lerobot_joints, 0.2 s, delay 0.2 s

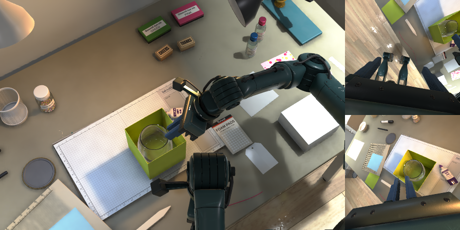R joints 52 54 -37 114 61 -83 47, 530 -250 954, 57 20 -80, 2 -97 -23, 15. L joints 113 7 -81 79 -69 105 -103, 415 -30 1099, 0 0 -100, 0 -100 0, 110. Torso joints 321. Camera 408 250 2043, 11 -45 -89, -98 -21 -1
{"right_j1.pos": 51.9, "right_j2.pos": 54.3, "right_j3.pos": -37.0, "right_j4.pos": 113.6, "right_j5.pos": 61.3, "right_j6.pos": -82.7, "right_j7.pos": 46.7, "right_grip.pos": 14, "left_j1.pos": 113.2, "left_j2.pos": 6.9, "left_j3.pos": -80.9, "left_j4.pos": 79.4, "left_j5.pos": -68.8, "left_j6.pos": 105.2, "left_j7.pos": -102.6, "left_grip.pos": 100, "t1.pos": 321.2}

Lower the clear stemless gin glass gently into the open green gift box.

{"done": true}
